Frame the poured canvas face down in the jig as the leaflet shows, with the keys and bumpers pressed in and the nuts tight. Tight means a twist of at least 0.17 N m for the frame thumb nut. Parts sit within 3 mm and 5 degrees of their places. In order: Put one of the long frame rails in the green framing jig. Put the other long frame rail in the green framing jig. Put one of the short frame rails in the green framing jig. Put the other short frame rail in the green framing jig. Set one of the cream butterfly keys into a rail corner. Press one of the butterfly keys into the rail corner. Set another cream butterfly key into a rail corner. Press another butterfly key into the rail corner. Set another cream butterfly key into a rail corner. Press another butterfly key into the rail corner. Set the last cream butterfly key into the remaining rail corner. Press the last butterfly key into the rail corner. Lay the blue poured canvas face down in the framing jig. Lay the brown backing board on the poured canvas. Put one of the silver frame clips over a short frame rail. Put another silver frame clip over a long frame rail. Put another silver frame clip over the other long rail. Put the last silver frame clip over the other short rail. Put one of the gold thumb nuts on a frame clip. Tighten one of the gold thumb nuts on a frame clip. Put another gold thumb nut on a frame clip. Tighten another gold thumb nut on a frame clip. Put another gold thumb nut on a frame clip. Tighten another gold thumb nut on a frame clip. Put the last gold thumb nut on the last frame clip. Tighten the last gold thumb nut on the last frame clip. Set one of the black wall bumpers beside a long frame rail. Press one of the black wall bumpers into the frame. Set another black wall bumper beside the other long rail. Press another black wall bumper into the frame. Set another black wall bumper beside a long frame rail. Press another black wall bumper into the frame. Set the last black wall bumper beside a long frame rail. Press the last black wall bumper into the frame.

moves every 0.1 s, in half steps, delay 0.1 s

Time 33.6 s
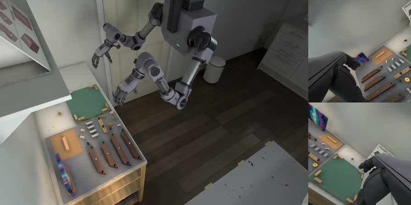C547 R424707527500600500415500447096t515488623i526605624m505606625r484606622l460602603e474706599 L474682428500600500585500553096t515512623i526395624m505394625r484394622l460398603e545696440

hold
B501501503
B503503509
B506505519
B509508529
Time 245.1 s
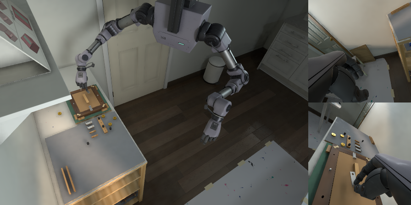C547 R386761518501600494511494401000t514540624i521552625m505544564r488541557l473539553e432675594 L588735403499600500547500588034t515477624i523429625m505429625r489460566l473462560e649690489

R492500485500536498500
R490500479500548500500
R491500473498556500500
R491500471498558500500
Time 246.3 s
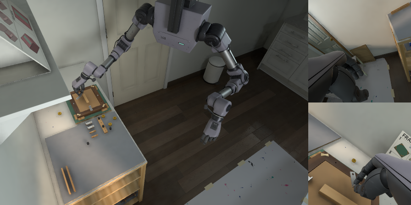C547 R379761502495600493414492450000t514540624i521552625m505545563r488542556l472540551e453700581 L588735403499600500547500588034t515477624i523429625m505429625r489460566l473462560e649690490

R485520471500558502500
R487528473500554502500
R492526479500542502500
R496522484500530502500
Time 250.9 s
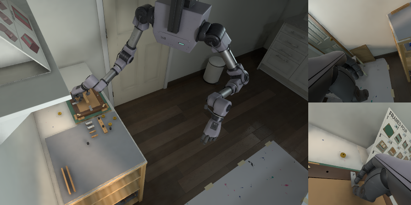C547 R375770495489599497401489497000t515535624i521557625m505543570r489540562l473538557e461708555 L588735403499600500547500588034t515477624i523429625m505429625r489460566l473462560e649690489

R498458502
R498472502
Rm500500501l500500501
R502500500
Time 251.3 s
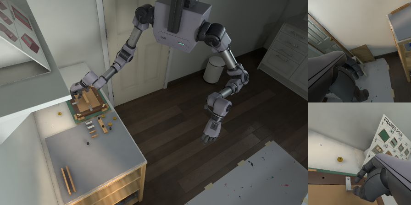C547 R375763495489599497401489497000t515535624i521558625m505543573r489540566l473538559e460707558 L588735403499600500547500588034t515477624i523429625m505429625r489460566l473462560e649690489

hold
B500501501
B503504511
B507510528
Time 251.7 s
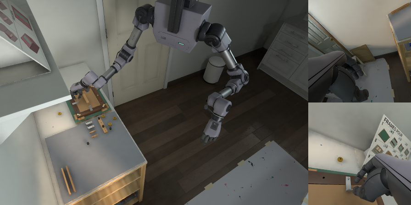C547 R376763495489599497401489496000t515535624i521558625m505543574r489540566l473538560e460707558 L589735403499600500547500588034t515477624i523429625m505429625r489460566l473462560e649690490

B511515544
B512518552
B511517547
B508513534
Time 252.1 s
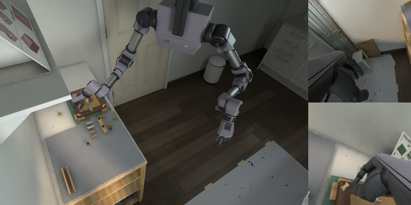C547 R385763470490599496402489485000t515535624i521558625m505543574r489540566l473538560e462707542 L607735402499600500537501593034t515477624i523429625m505429625r489460566l473462560e657690495

B504506515
hold
hold
hold
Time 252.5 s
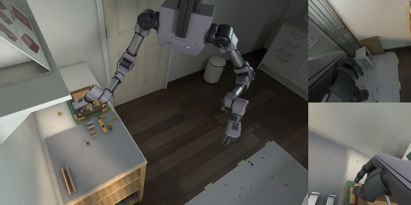C547 R391763457490599496403489479000t515535624i521558625m505543574r489540566l473538560e464707533 L617735403499600500531500595034t515477624i523429625m505429625r489460566l473462560e662690499

hold
hold
hold
R519504490502508498500t500499500i500501500
R538510480504518496500
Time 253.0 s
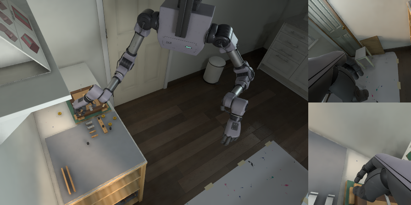C547 R391763457490599495403489479000t515535624i521558625m505543574r489540566l473538560e463707533 L617735403499600500531500595034t515477624i523429625m505429625r489460566l473462560e662690499

R548526475503520494500t500499500i500501500
R542538480503518494500
R527530489502512498500
R510512495
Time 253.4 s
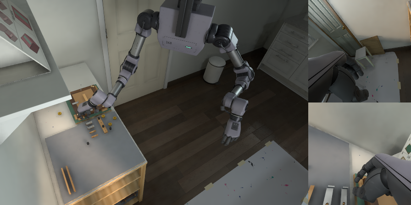C547 R400768453494600499401494492002t515534624i521559625m505543574r489540566l473538560e470709524 L617735403499600500531500595034t515477624i523429625m505429625r489460566l473462560e662690499

hold
hold
hold
hold
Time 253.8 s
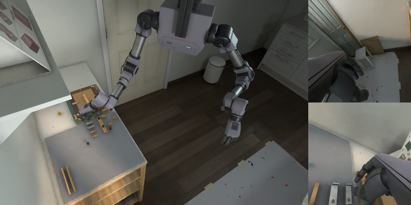C547 R401769452493600499400493494002t515534624i521559625m505543574r489540566l473538560e472709523 L617735403499600500531500595034t515477624i523429625m505429625r489460566l473462560e662690499

R500500502
hold
R500500502
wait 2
R495508494
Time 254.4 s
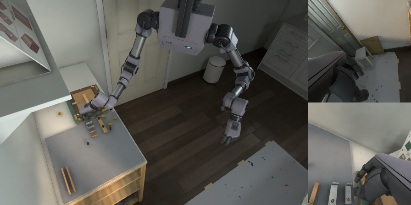C547 R401769452493600499400493494002t515534624i521559625m505543574r489540566l473538560e472709523 L617735403499600500531500595034t515477624i523429625m505429625r489460566l473462560e662690499

R493516489502500498500
R492524485
R493530489
R496526496
